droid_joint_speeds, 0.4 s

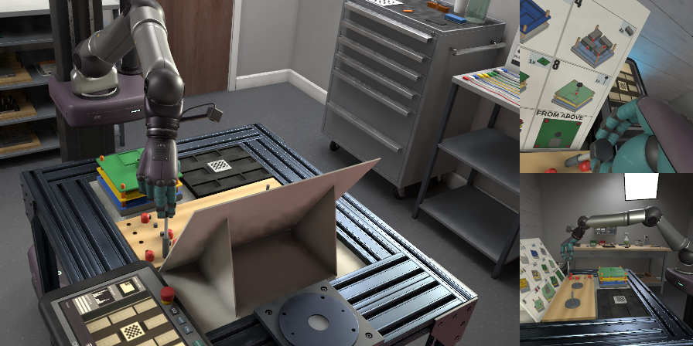R joints -10 55 -35 47 18 49 17, 787 -86 993, 0 0 -100, 88 -47 0, 21, tips 16 28 124, 24 64 125, 6 65 125, -10 41 57, -21 41 52. Torso joints 615. Base. Camera 1597 -443 1643, -69 49 -53, 53 84 9

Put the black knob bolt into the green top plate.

[0.02, -0.03, 0.00, -0.10, -0.01, 0.12, 0.00, 0.94, 0.000, 0.000, 0.000, 0.000, 0.000, 0.000, 0.000, 0.000, 0.000, -0.002, 0.003, -0.002, -0.001, 0.003, -0.002, 0.000, 0.000, 0.000, 0.000]
